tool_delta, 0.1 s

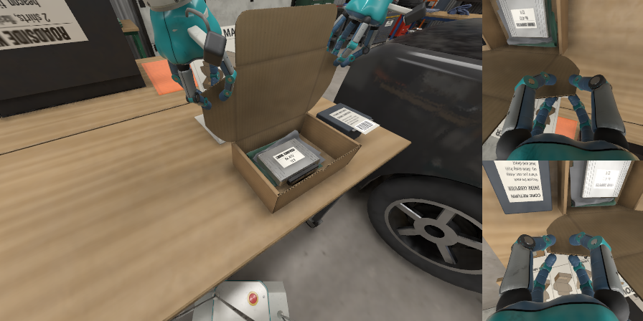R 239 129 461, -29 96 -2, -93 -28 22, 33, tips 0 -23 123, 23 0 123, 0 23 123, -23 0 123. L -55 133 278, 15 96 25, -22 28 -93, 32, tips 0 22 123, 22 0 123, 0 -23 123, -22 0 123. Base. Head 0 48. Camera 1148, 0 74 67, 100 0 0

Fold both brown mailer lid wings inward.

R500500500500500500492t500504500i495500500m500495500r504500500 L500500500500500500492t500495500i495500500m500504500r505500500 B500500500
